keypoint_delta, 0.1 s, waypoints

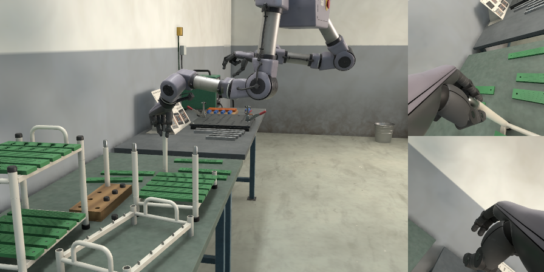R 124 128 2063, -61 78 17, -77 -63 10, 43, tips 15 18 124, 23 76 125, 5 76 125, -11 40 66, -27 38 59. L -154 342 1626, 1 100 3, 55 2 -83, 16, tips 14 -30 125, 22 -61 127, 5 -60 125, -12 -43 56, -28 -40 50. Base. Camera 556, 0 21 98, 100 0 0

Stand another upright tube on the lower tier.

R499500501499498498505505498t500500500i500501500m500500500r500500500l500500501 L497464498502501497497501505t500501499i500496499m500495500r500501505l501502505 B500500500
